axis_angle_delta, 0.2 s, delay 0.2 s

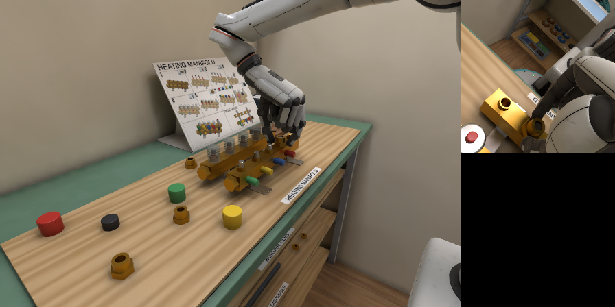R 544 -52 82, 0 -1 -100, -96 -30 1, 16, tips 21 41 176, 23 93 177, 10 64 89, -15 61 80, -31 59 72. Base. Camera 209 499 321, 63 -66 -41, -73 -68 -2

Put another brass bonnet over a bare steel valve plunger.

position: 0.1 0.2 1.9; rotation: 0.67 0.02 -0.74 0.7; gripper: 1.7; thumb: 0.1 -0.1 0.0; index: 0.0 -0.1 0.0; middle: 0.0 0.0 0.0; ring: 0.0 0.0 0.0; little: 0.1 0.0 0.0
base: 0.0 0.0 0.0
